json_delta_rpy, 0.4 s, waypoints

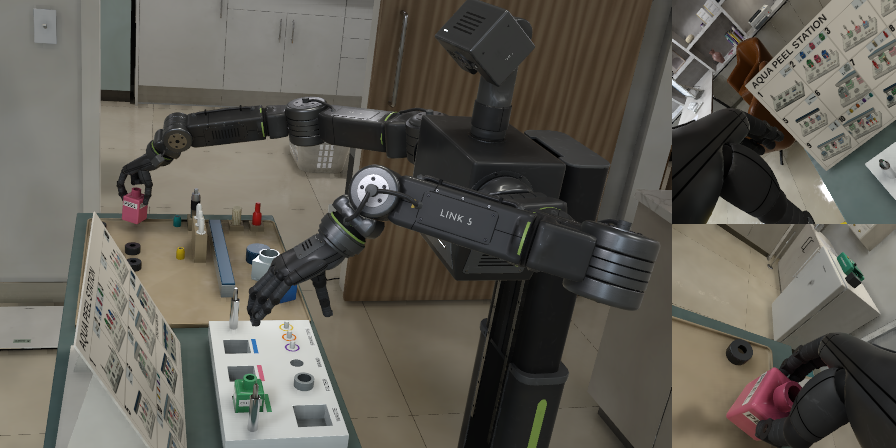R 641 -553 84, 0 0 -100, 86 -51 0, 38, tips 13 13 105, 19 64 105, 5 64 105, -8 34 50, -18 33 45. L 453 343 290, 0 0 -100, -100 0 0, 81, tips 13 10 103, 18 -89 104, 3 -90 105, -11 -90 102, -24 -88 86. Base. Camera 676 1289 836, -25 -89 -39, -97 23 11

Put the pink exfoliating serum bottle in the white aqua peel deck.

{"right": {"position": {"x": -0.3, "y": 14.4, "z": 2.2}, "rotation": {"roll": 0.1, "pitch": 0.1, "yaw": 0.8}, "grip": 0.30, "thumb": {"thumb_x": 2.0, "thumb_y": 29.5, "thumb_z": -8.5}, "index": {"index_x": -1.0, "index_y": -15.0, "index_z": -3.0}, "middle": {"middle_x": 0.0, "middle_y": -15.0, "middle_z": -5.0}, "ring": {"ring_x": 0.0, "ring_y": 1.0, "ring_z": -2.0}, "little": {"little_x": 0.0, "little_y": 1.0, "little_z": -1.0}}, "left": {"position": {"x": 0.1, "y": 0.1, "z": -0.1}, "rotation": {"roll": 0.0, "pitch": -0.1, "yaw": 0.0}}, "base": {"forward": 0.0, "left": 0.1, "turn_left": 0.0}}
